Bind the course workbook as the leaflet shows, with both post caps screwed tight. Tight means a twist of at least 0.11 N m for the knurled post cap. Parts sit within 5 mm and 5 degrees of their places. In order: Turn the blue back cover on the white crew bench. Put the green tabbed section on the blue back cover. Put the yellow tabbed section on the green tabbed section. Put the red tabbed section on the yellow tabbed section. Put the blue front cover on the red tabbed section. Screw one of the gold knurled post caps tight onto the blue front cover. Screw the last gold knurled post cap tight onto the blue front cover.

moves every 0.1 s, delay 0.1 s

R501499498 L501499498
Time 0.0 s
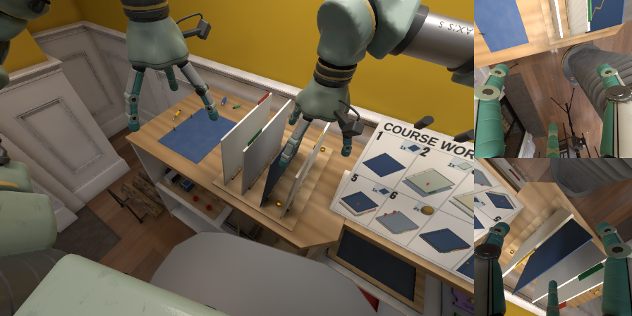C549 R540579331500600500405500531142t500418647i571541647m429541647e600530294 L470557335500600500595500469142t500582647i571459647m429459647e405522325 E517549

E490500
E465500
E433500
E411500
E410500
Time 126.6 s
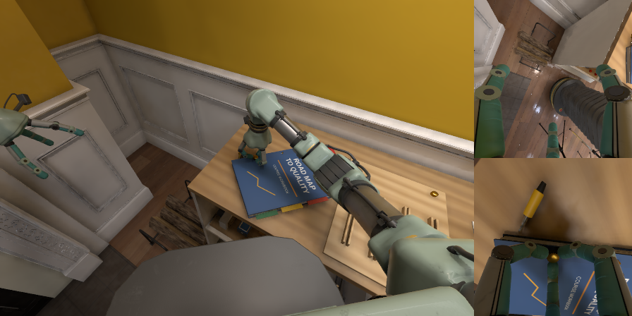C549 R519641373501600499599499485017t500484632i514508633m486508633e563599321 L370605352539591517581458541142t500582647i571459647m429459647e368555274 E491549

R501498498501555500500t500506496i490495493m510494493
R502498499500568500500t500507496i489494492m510494493
R502498499500574501500t500505497i491496494m508496495e503494503
R502498499500577500500t500506496i490495493m509495494
R502498499501577500500t500507496i489495493m510495494
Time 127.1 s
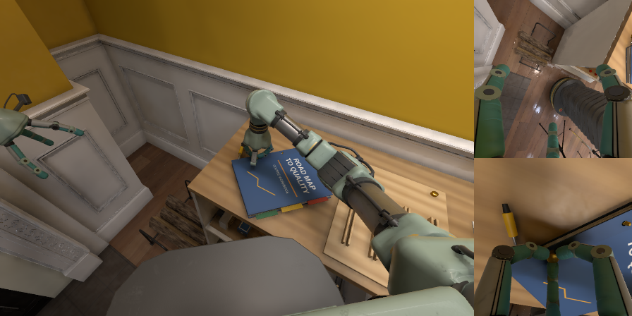C549 R519641373500600499557499418013t500485631i513506631m488507631e566596322 L370605352539591517581458541142t500582647i571459647m429459647e368555273 E491549

R501498499500578500500t500508495i488495492m511494493
R501498499501578500500e502493504
R501498499500578500500
R501498499500578500500
R501498499500578500500
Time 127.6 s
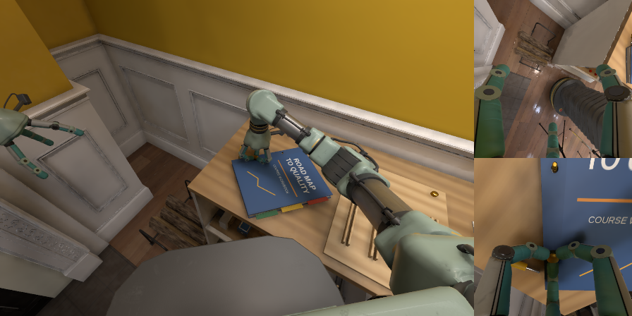C549 R519641373500600500464500407013t500485631i513506631m488507631e568594323 L370605352539591517581458541142t500582647i571459647m429459647e368555273 E491549

R502498499500578500500t500507496i489495493m510494494e501493503
R502498498500577500500
R501498498500577500500
R501498499500577500500
R501498499501578500500t500505496i491496494m509495494
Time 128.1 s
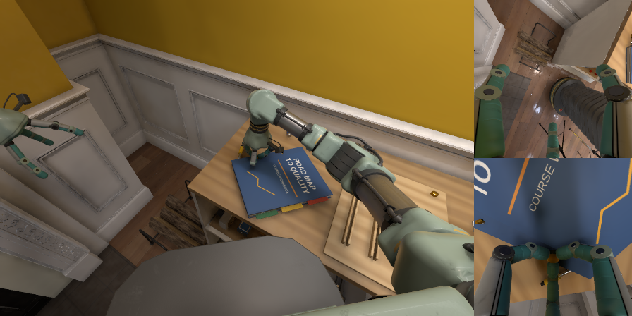C549 R519641372500600500400500497013t500486631i513506632m487507632e570590324 L370605352539591517581458541142t500582647i571459647m429459647e368555273 E491549

R501498499501578500500m508495494e500492503
R502498499500578500500
R502498499500578500500
R502498499500578500500
R502497499501578500500
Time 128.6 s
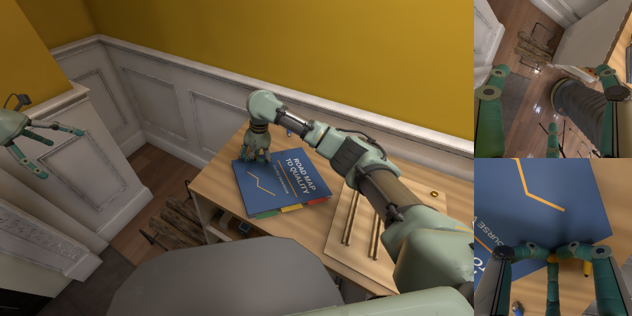C549 R519641372500600500440500580013t500486631i513506632m488507631e571587325 L370605352539591517581458541142t500582647i571459647m429459647e368555273 E491549

R502497499501578500500e500493503
R501497499501578501500
R501497499500578501500
R501497499500578501500t500505497i491498495m506495495
R501498499500574500500t500504497i492499495m505495496
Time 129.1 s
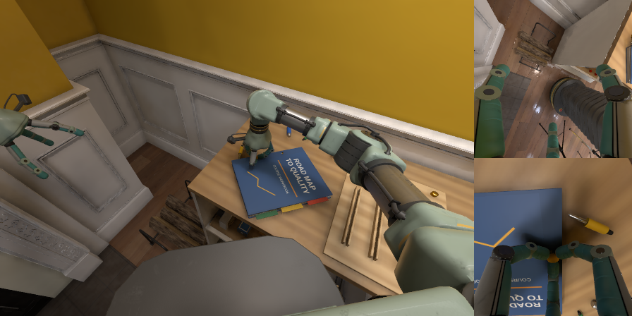C549 R519641373501600500542500591013t500485631i514505632m488508631e573584327 L370605352539591517581458541142t500582647i571459647m429459647e368555273 E491549

R501498499500554500500
Ri491499495m505493495
Rt500505497i490499495m506493495
R501498499500504500500t500506496i489499494m507492494
Rt500508496i488498493m508491493
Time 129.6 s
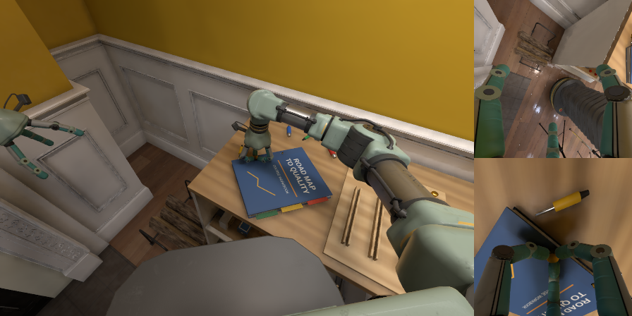C549 R519641373500600500590500544013t500485631i513505631m489509631e573581328 L370605352539591517581458541142t500582647i571459647m429459647e368555273 E491549

hold
Rt500507495m508490493
R501498499500499500500t500504498i494498497m504495497
R501498499500497500500t500500499i500499500m501500500
R501498499500484500500t500498500i501501500m499501500
R501498499500463500500t500497500i502502500m497501500
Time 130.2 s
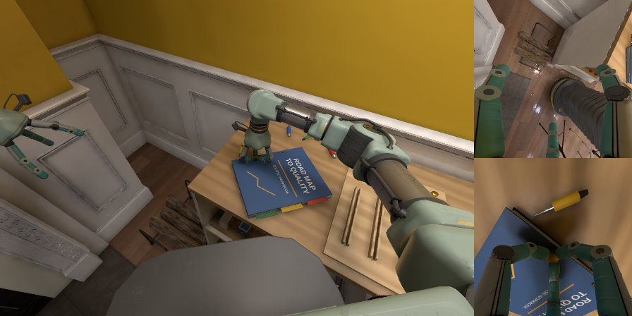C549 R519641373501600499590500544014t500485631i513506632m488509632e573580328 L370605352539591517581458541142t500582647i571459647m429459647e368555273 E491549

R501499499500443500500t500496499i503502499m496501499e495511497
R500499498500431501500t500497500
R500499498500427501500i503502500m497501500
R500498499500425500500t500499501i502502501
R501499499500425500500i501502501m498500501
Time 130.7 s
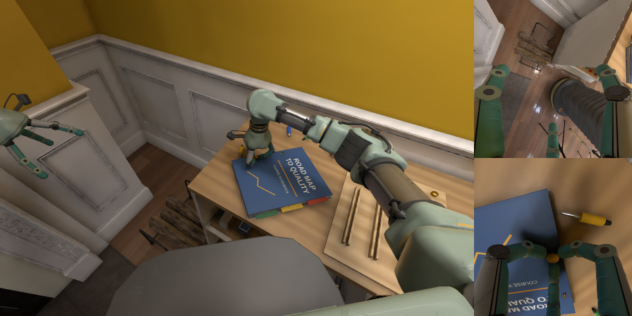C549 R518640373500600500530500595023t500480631i517508631m484511631e572584327 L370605352539591517581458541142t500582647i571459647m429459647e368555274 E491549

R501499499500424500500t500499501
R501499499500424500500e493512496
R501499498500424500500
R501499498500425500500
R502498499500425500500
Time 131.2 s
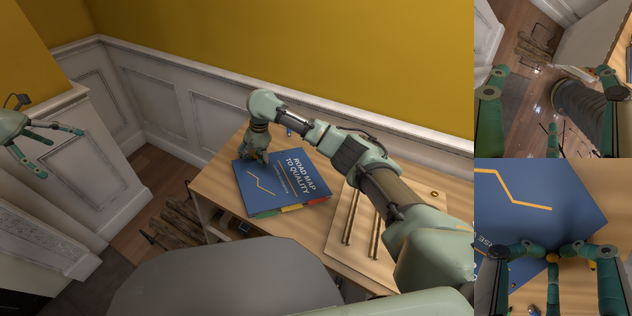C549 R518641373500600500441500580025t500479633i517510632m483511632e571587326 L370605352539591517581458541142t500582647i571459647m429459647e368555274 E491549

R502498499500437500500
R501499499500459500500
R501499499500480500500
hold
hold
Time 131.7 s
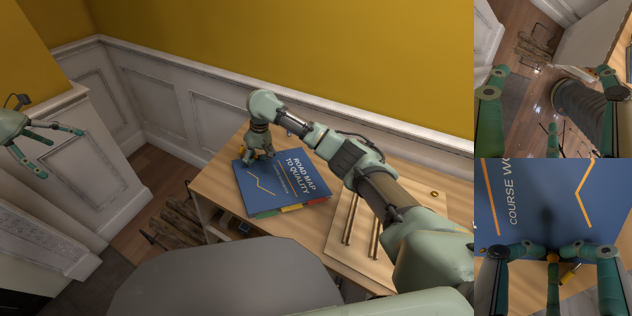C549 R519641373500600500402500517025t500479633i517510632m483511632e570589325 L370605352539591517581458541142t500582647i571459647m429459647e368555274 E491549

hold
R501498499500502500500t500505500i497499500m503498500
R501498499500505500500i496498500
R501499499500510500500t500505500m504497500
R501499499500518500500t500504500i496498500m504497500
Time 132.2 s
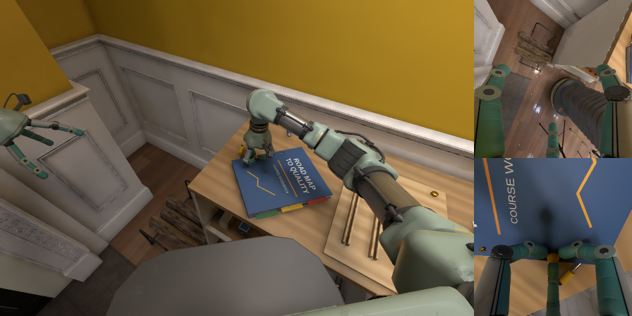C549 R519641373500600500402500519019t500483633i515509632m485509632e570589325 L370605352539591517581458541142t500582647i571459647m429459647e368555274 E491549

R501499499500535500500t500501499i498499499m502499499e497499501
R501498499501553500500t500504497i494497496m506497496
R501499499501566500500t500507494i489494492m510494492
R501498499501571500500t500508494i488494491m511492491
R501498499500573500500i489495492m509492492
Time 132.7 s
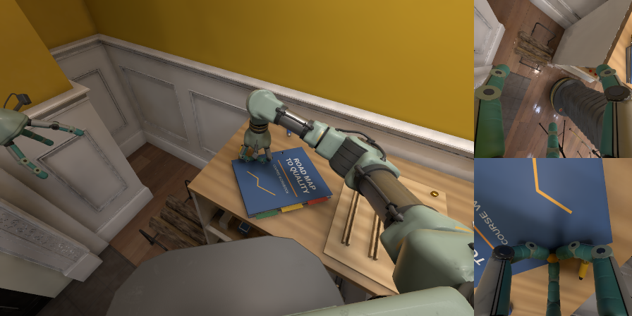C549 R518641373501600500429500571013t500485631i513506631m489509631e571588325 L370605352539591517581458541142t500582647i571459647m429459647e368555273 E491549

R501498499500574501500i488497493e500492503
R501498499500574501500i488498493m507489493
R501498499500575501500i488499493
R502498499500575500500
R502498499500575500500t500507496i487502493m506485492e499493503
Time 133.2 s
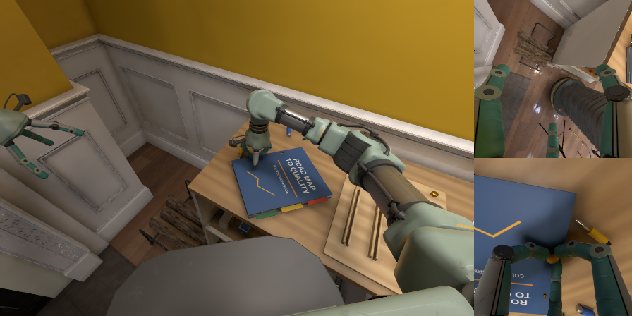C549 R518641373500600500523500597014t500485631i514502631m490513631e572584326 L370605352539591517581458541142t500582647i571459647m429459647e368555273 E491549

R502499499500574500500
R502499498500571500500t500508495i490501495m504482491
R502499498500552500500i493500496m503482491
R501499497500530500500i496500498m501482492
Ri500500501
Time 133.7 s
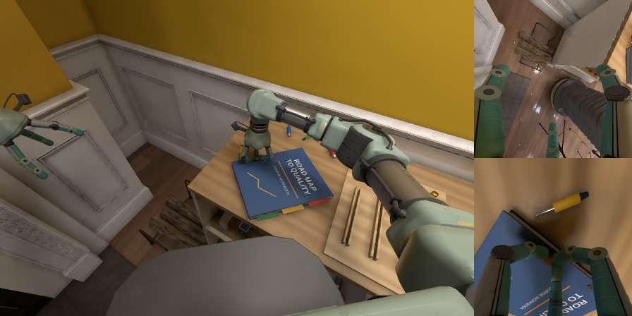C549 R519641373501600500591500542009t500484632i506506627m493512631e573581327 L370605352539591517581458541142t500582647i571459647m429459647e368555273 E491549

hold
Rt500508494i501501502m499484493
Rm499485494
Rt500504497m500493497
Rt500500501i499499499m500500501
Rt500499500i501500498m498501500
R501498498t500497500i502501499m497501500
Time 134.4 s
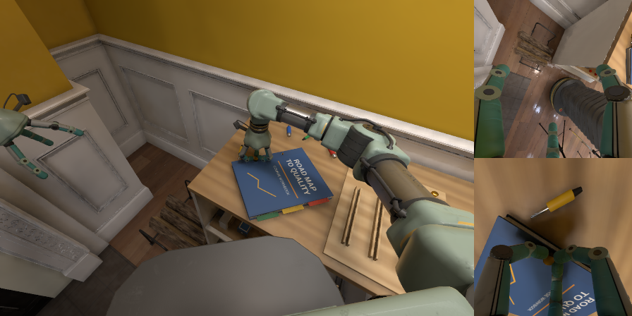C549 R519641373501600500593500536011t500483632i507506628m493513631e573580328 L370605352539591517581458541142t500582647i571459647m429459647e368555273 E491549

Rt500496500i503502500m496501500
Rt500495500i507504502m492501501
Rt500497500i508504503m491501501
Rt500499500i508503503m492498501
Rm495498501
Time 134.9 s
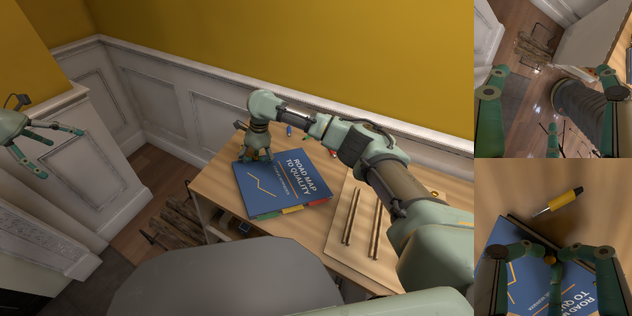C549 R519641373501600500593500536024t500478632i514510630m485514631e573580328 L370605352539591517581458541142t500582647i571459647m429459647e368555273 E491549

Ri503501502
R501495499m499499501
R501490498
R501481498i501500501
R501473498
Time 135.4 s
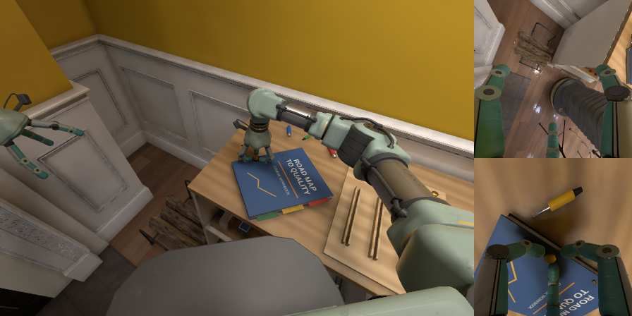C549 R519639373501600500593500536027t500478632i518511632m481511632e573580328 L370605352539591517581458541142t500582647i571459647m429459647e368555273 E491549

R513473496500491500500
R536481491500476500500
R558490485500461500500e549505483
R571495482500452500500e558509476
R574497481500448500500e558511471
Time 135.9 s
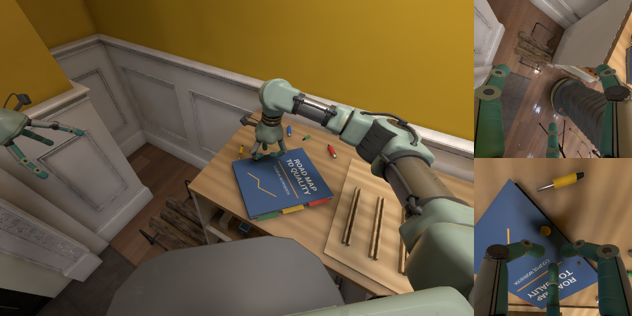C549 R533632369501600500576499565028t500478632i519511633m481511632e588577324 L370605352539591517581458541142t500582647i571459647m429459647e368555273 E492549

R573497483499447500500e553509470
R572498483499447500500
R572498482499447500500
R572498481500447500500
R573498480500446500500
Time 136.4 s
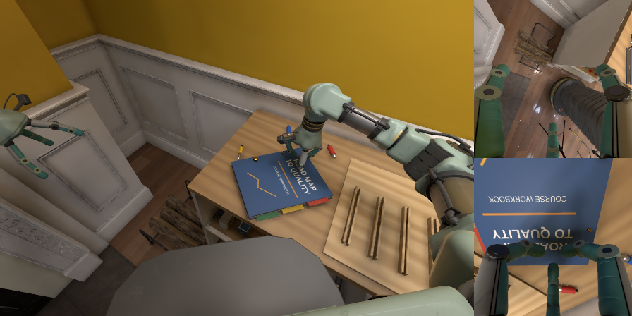C549 R558631363500600500520500598028t500478632i519511633m481511632e605579314 L370605352539591517581458541142t500582647i571459647m429459647e368555274 E491549

R573498481500446500500
R573497482500446499500e536501461
R572497483500446499500
R573497482500446499500
R574498482500447499500
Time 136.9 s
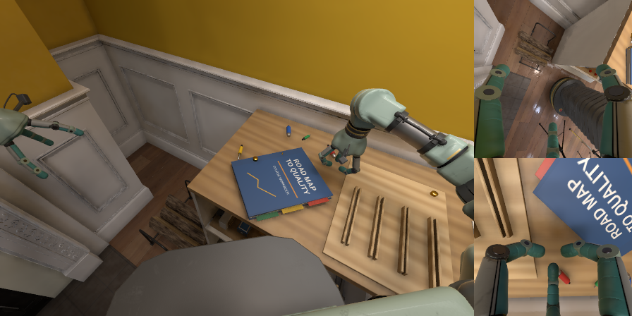C549 R590631355500600500442500582028t500478632i519511633m481511632e625579294 L370605352539591517581458541142t500582647i571459647m429459647e367555274 E491549

R574497481500447500500
R574498481500446500500
R573498481500446500500
R573499481500446499500
R573499481500446499500e514490473
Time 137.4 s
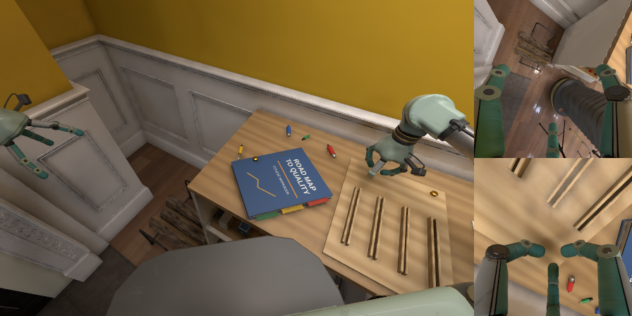C549 R616631349499600500404499529028t500478632i519511633m481511632e633575282 L370605352538591517581458541142t500582647i571459647m429459647e367555274 E491549

R573500480500446499500e511492478
R572501479500446499500
R572502479500446500500
R572503479500446500500
R566504482500450500500
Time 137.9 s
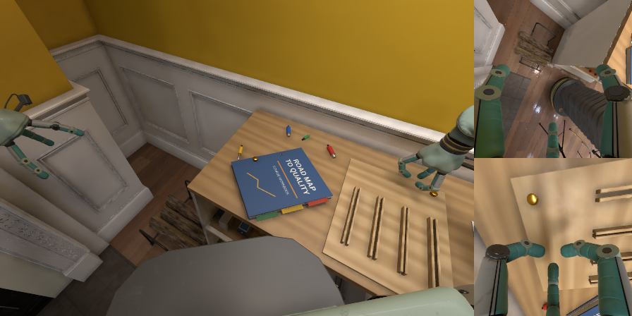C549 R645632341499600500410499457028t500478632i519511633m481511632e638571272 L370605352538591517581458541142t500582647i571459647m429459647e367555274 E491549

R555504485500458499500
R539503489500470499500
R523501492501481499500
hold
hold
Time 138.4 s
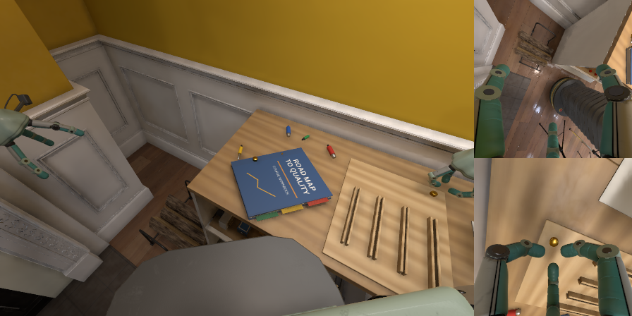C549 R664634337499600500439499421028t500478632i519511633m481511632e638572271 L370605352538591517581458541142t500582647i571459647m429459647e367555274 E491549

hold
R500498499
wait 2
R497510498
R496521498
R496528498
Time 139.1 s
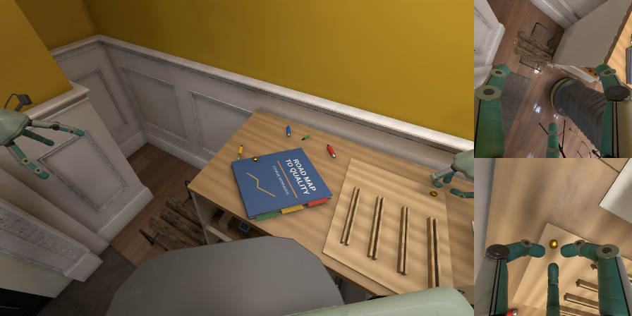C549 R665634337500600500441500419028t500478632i519511633m481511632e638572271 L370605352538591517581458541142t500582647i571459647m429459647e367555274 E491549

R497527499
R498521499
R499514499
R499508498
hold
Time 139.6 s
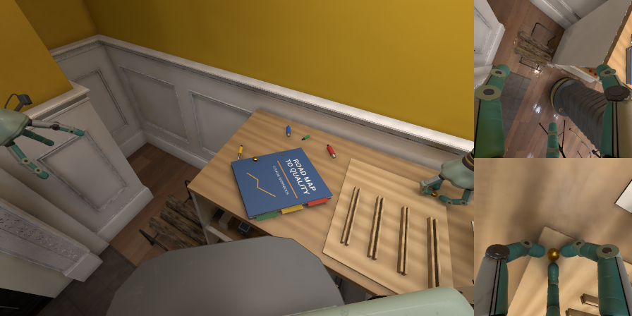C549 R663644336500600500441500419028t500478632i519511633m481511632e636577271 L370605352538591517581458541142t500582647i571459647m429459647e367555274 E491549

hold
hold
Rt500505500i496498500m504497500
hold
Ri496498500m504497500
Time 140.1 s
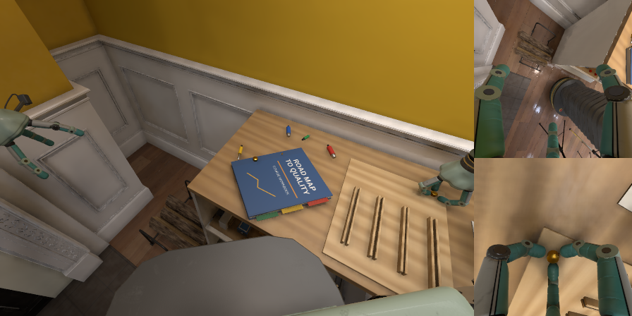C549 R664645336500600500441500419024t500480632i517510632m483510632e636578271 L370605352538591517581458541142t500582647i571459647m429459647e367555274 E491549

Rt500504500i496498500m504498500
Ri496498500m504498500
Rt500501500i499500500m501500500
Rt500500499i498499498m502499498
Rt500502497i495497496m505497496
Rm506497496
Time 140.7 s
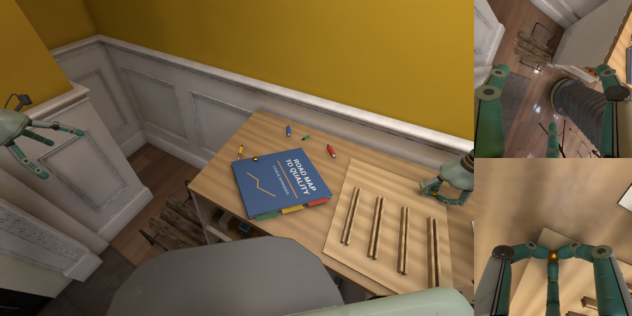C549 R663645336500600500441500419015t500484632i513508632m487508632e636578271 L370605352538591517581458541142t500582647i571459647m429459647e367555274 E491549

Rt500504498i494497497m506497497
hold
hold
R500496499
R499492499
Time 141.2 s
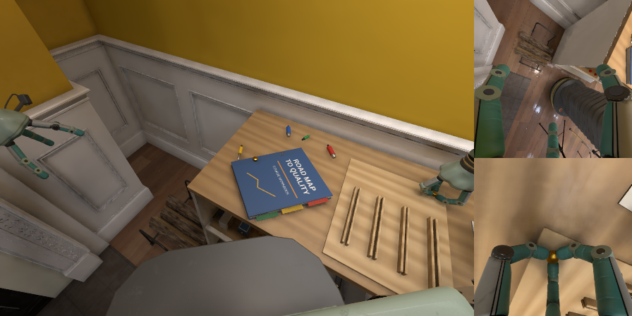C549 R663645336500600500441500419013t500485631i513507632m488507632e636578271 L370605352538591517581458541142t500582647i571459647m429459647e367555274 E491549

R499488499
R499485499
R499481499
R499478499
R499479499
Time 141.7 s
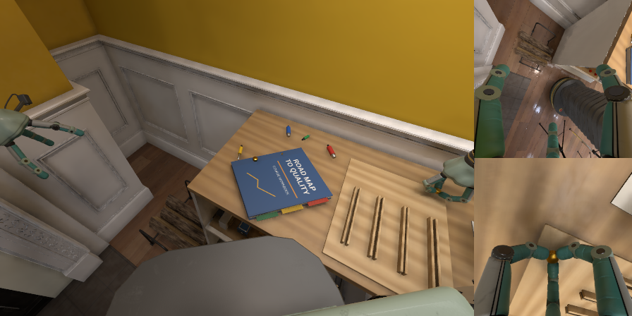C549 R663641337500600500441500419013t500485631i513507632m488507632e637575271 L370605352538591517581458541142t500582647i571459647m429459647e367555274 E491549

hold
hold
Ri495497497m504496497
R500498498
hold
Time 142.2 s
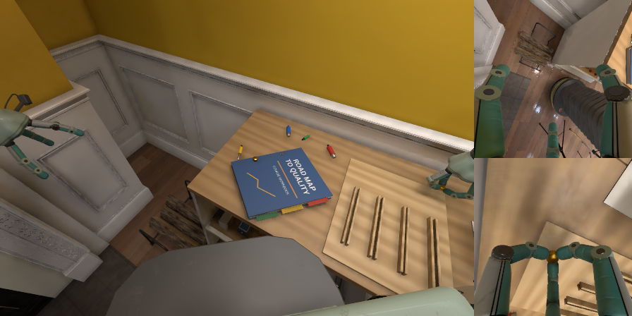C549 R663636337500600500441500419013t500485632i512507632m487507632e638573271 L370605352538591517581458541142t500582647i571459647m429459647e367555274 E491549

R496498499500498500500
R477496505500488500500
R456495512500477500500
R439494518500468500500
R432494521500464500500
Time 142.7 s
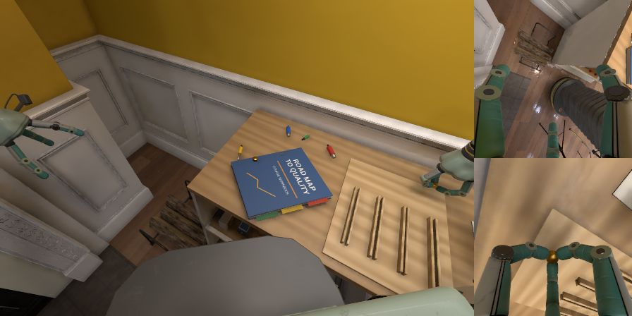C549 R656636339500600500453500412013t500485632i512507632m487506632e638573270 L370605352538591517581458541142t500582647i571459647m429459647e367555274 E491549

R429493523500463500500
R428492523500463500500
R427492522500464500500
R427493522500464500500
R429494522500465501500
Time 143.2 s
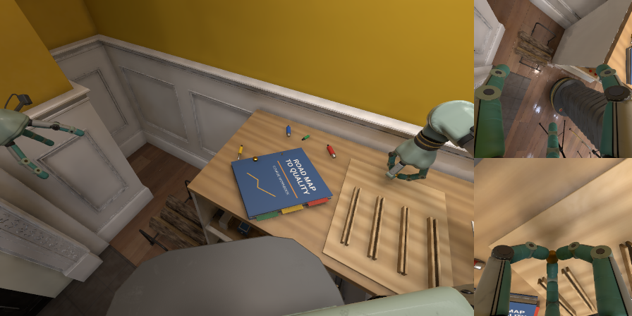C549 R627634349500600500502500400013t500485632i512507631m487506632e634579277 L370605352538591517581458541142t500582647i571459647m429459647e367555274 E491549

R430495523500466501500
R431495523500468501500
R430496523500469500500e463520541
R430497523500471500500i496496497m505498497
R429499523500472500500
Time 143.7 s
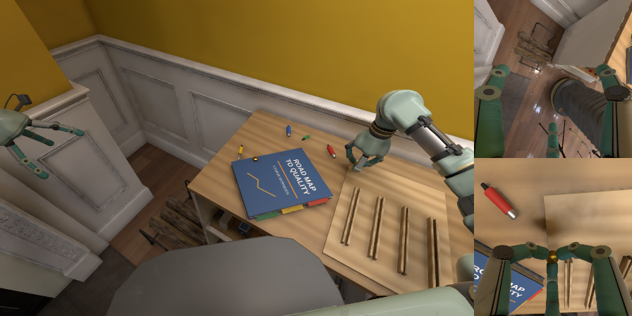C549 R597632359500600499550499413013t500485632i512507631m487506632e620588294 L370605352538591517581458541142t500582647i571459647m429459647e367555274 E491549

R430499522500474500500
R430498522501474500500
R430498522501475500500
R430498523501476500500
R430499523500478500500e439509535
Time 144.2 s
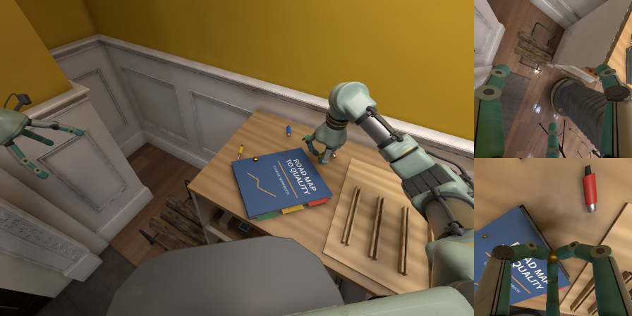C549 R572632368501600500575499434013t500485632i513506631m487507632e607591307 L370605352538591517581458541142t500582647i571459647m429459647e367555274 E491549

R431499523500479501500
R440499519500484501500
R453499515501488500500
R470499509501493500500
R484498505
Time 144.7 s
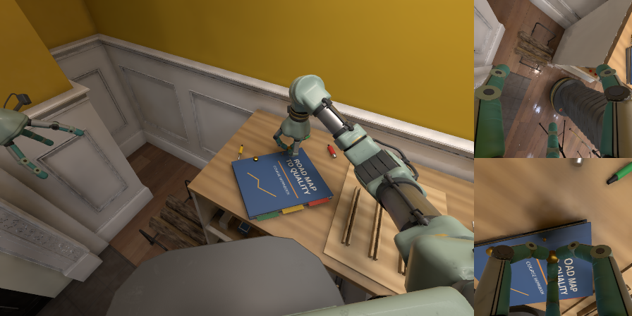C549 R547632376500600499589499454013t500485632i513506631m487507632e585593318 L370605352539591517581458541142t500582647i571459647m429459647e368555273 E491549

R494498502
hold
hold
hold
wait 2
R501508500
